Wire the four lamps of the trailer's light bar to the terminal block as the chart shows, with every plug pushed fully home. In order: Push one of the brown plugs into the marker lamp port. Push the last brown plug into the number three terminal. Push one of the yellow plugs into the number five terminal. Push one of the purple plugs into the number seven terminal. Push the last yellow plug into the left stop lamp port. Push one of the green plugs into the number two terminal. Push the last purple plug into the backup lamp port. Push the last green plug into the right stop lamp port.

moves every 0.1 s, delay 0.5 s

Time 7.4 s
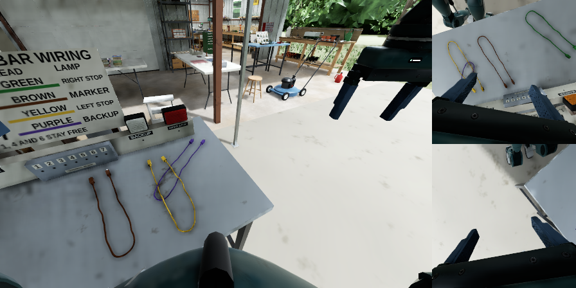C540 R583542319503600499401503512097e625518268 L406538295497600500400497507096e379500229 E500540

R500506504495527504500 L495523507494527505500
R501506504495527505500 L494522506495528506500
R501506504495527506500 L494521507495528506500
R501505505496527506500e505503492 L494521507495527506500
R501505505496527507500 L494521509496527507500
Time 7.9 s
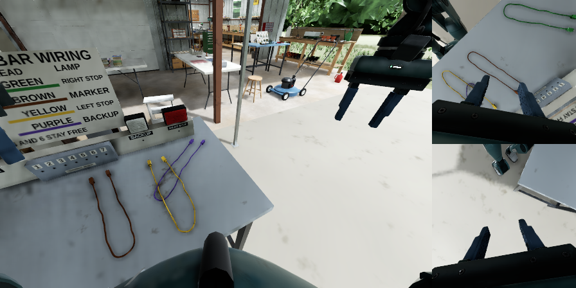C540 R583545321496599487416504554052e624518269 L404553299491599489414498551051e378501238 E500540

R500504505497527507500 L494522509497528508500
R500505506498526507500 L496522509498528508500
R500505506499526507500 L496522509499528508500
R501505506499527508500 L495521510499528508500
R501504506500527508500 L495521511500527508500e495511504
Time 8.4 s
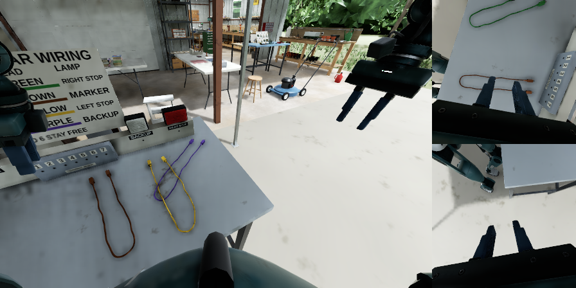C540 R583548324479596484452504588034e626520268 L401565303475596487451498587034e379501246 E500540

R501505507501527508500 L497521512501527508500e492514502
R502505508502527507500 L498522511502528507500
R502504508502527507500 L497522511503528507500
R502504508503527507500 L497523511503528507500
R503504508504527507500 L497526514504527507500
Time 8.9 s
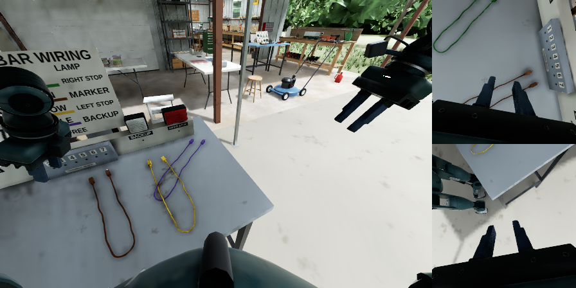C540 R583550328460592496500505600034e630525261 L397577308457590502501499600034e380502251 E500540

R504505508504527507500 L496531517505526507500
R504505508505526506500 L492538518504519505500
R504504508506527505500 L488542518503511502500
R505504509506527505500 L486536517502505501500
R507505509506527504500 L488525513
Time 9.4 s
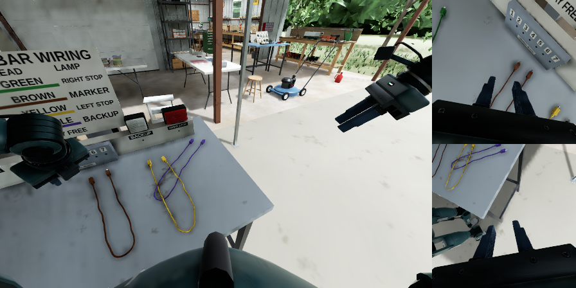C540 R584552333452585521547505588034e634531251 L396588316453583528550499586034e376510251 E500540

R508506509506527503500 L494512507
R508507510507526503500 L498503503
R511515515506522503500
R516524520505517502500
R518532524503510501500
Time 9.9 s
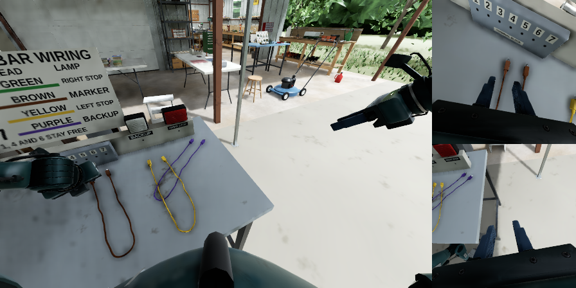C540 R587555338462577551583505555034e637537241 L391607325458578547574500567034e374519255 E500540

R518534525
R515528521
R510520516500500499500e498496510
R505510509e499495506 Le499503499
hold
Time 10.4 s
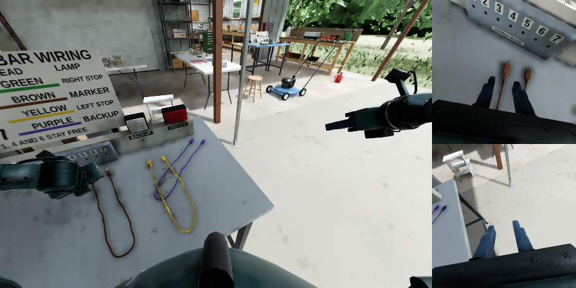C540 R594561346484569571599505516034e637539240 L390610327458577547574499567034e374520257 E500540

R501500500
hold
hold
hold
L496503503
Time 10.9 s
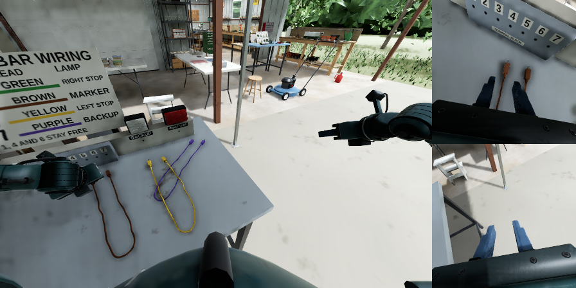C540 R600575355487568572599505513034e636538245 L390610327458577547574499567034e374520257 E500540

L493505507500502499500
L490509512500503499500
L488511514500504500500
L488514514
L489514513
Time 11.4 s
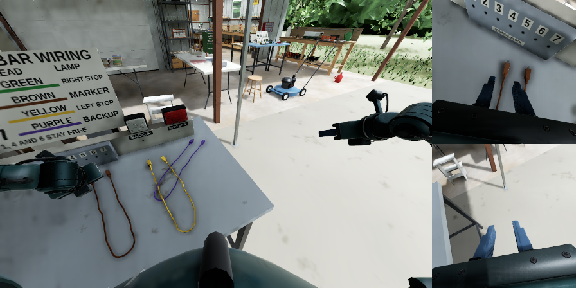C540 R600574355487568572599505513034e636537245 L390610327458577547574499567034e374521257 E500540

L492512510500501500500
L495509507
hold
L500501501
hold
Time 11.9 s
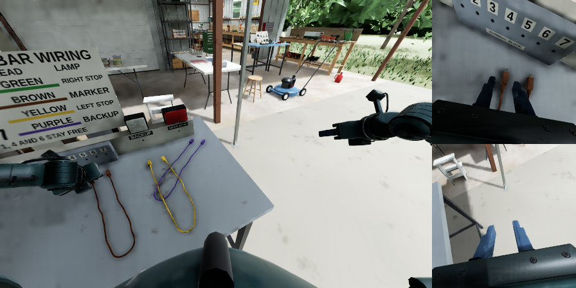C540 R600574355487568572599505513034e636537245 L384616334460578549577499564034e374522259 E500540

L500500500500500499466
hold
hold
hold
hold
hold
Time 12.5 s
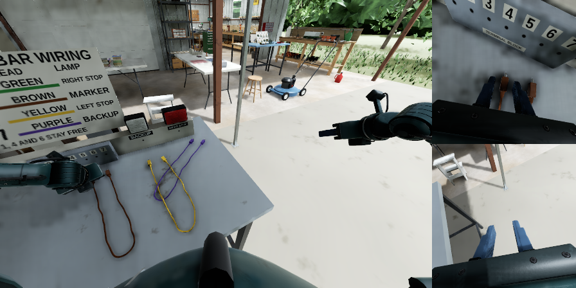C540 R600574355487568572599505513034e636537245 L382619337461578549577499563034e375523263 E500540

hold
hold
Le503496504
Le508488510
Le512482514
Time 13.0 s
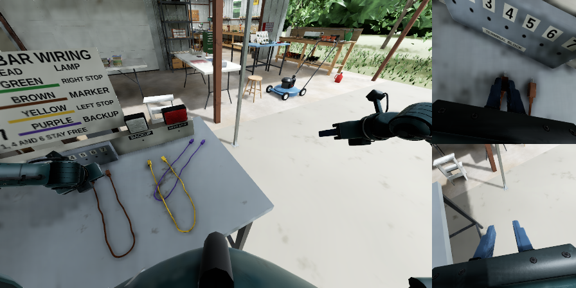C540 R600574355487568572599505513034e636537245 L382619337461578549577498563012e375523262 E500540

Le515481517
L500499500e516481516
L500489500e512480507
L500476501e508478496
L495462498e506471483
L488455494e506465472
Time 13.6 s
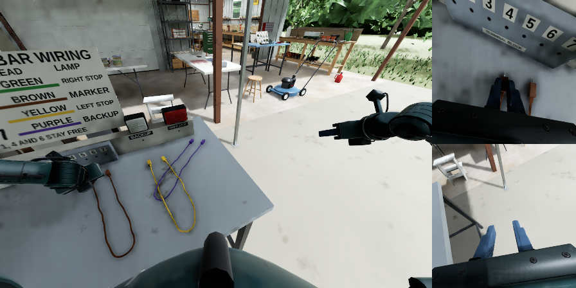C540 R600574355487568572599505513034e636537245 L382619337461578549577498563012e378518266 E500540

L479454489500502501500
L470458486499503501500
L462467482499504500500
L456475480500505500500e508480466
L452484477500506500500e506486473
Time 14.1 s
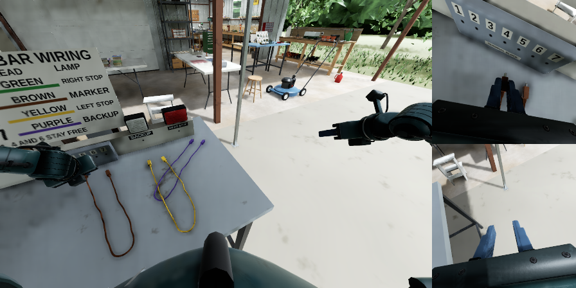C540 R600574355487568572599505513034e636537245 L381607336462578549577498563012e383506266 E500540

L448490476500506501500
L447496477499506501500
L448503477499506501500
L449512478500506500500
L450519478500506500500
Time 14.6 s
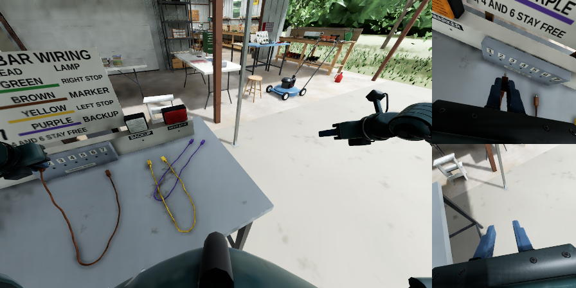C540 R600574355487568572599505513034e636537245 L362589327465578552582498557012e388490247 E500540

L450524481500505500500
L451527487500504501500e477535509
L458530501
L468530516500501501500
L478522522
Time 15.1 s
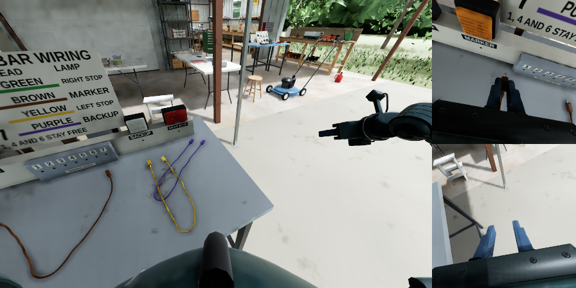C540 R600574355487568572599505513034e636538245 L334591315471578555588499547012e388489244 E500540

L486513521
L494505514
L498501506
hold
hold
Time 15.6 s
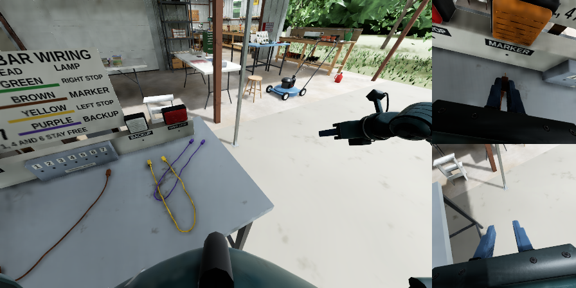C540 R600574355487568572599505513034e636537245 L313605315474578556591500542012e377507250 E500540

hold
L500500502
L499501504
L499501505
L499501505
L498500504
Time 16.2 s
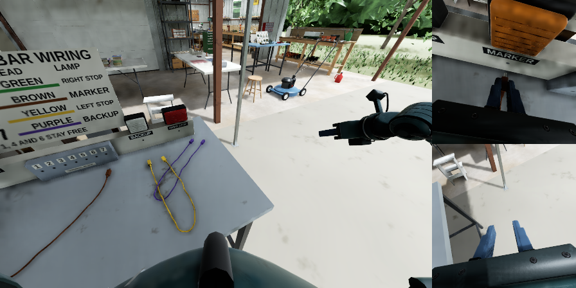C540 R600574355487568572599505513034e636537245 L310607320474578557591500542012e376513256 E500540

L497501504
L498501504
L498501504
L498499505
L498499505
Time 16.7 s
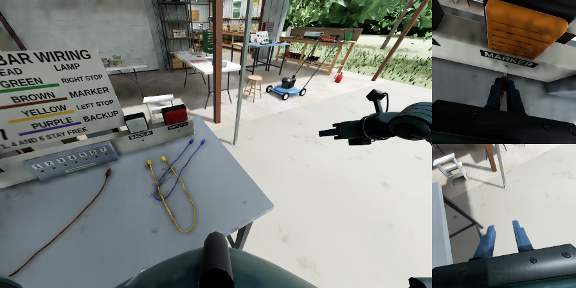C540 R600574355487568572599505513034e636537245 L310608322474578557591500542012e376514257 E500540

L497500505
L497500505
L498500506
L498500506
L497500507
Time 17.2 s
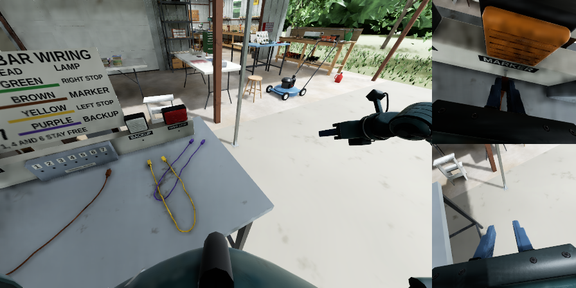C540 R600574355487568572599505513034e636537245 L309608324474578557591500542012e376516260 E500540

L496499508
L495499509
L495499511
L495499510
L500501501500500500500
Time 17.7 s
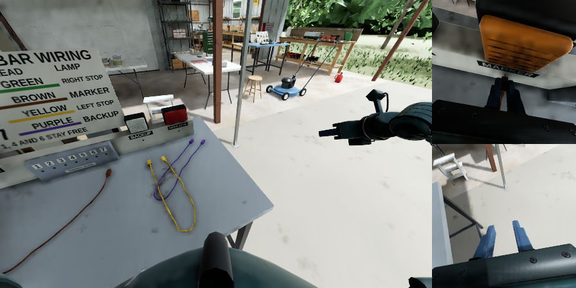C540 R600574355487568572599505513034e636537245 L307608326474578556591500543012e376518262 E500540

L500500501501499500500
hold
hold
hold
hold
